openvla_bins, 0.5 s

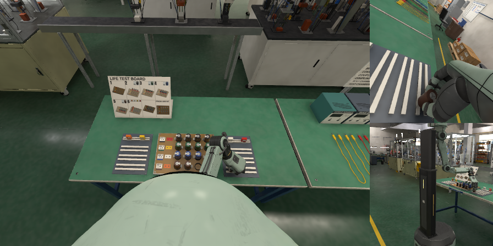R 277 256 946, 0 57 82, 90 36 -24, 26, tips 20 34 148, 30 79 150, 8 79 149, -13 48 74. Base. Head 0 55. Camera 978, 0 -57 -82

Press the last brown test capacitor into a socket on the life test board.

129 124 122 128 128 128 24 128 128 128 128 128 128 128 128 128 128 129 124 128 128 128 128 128
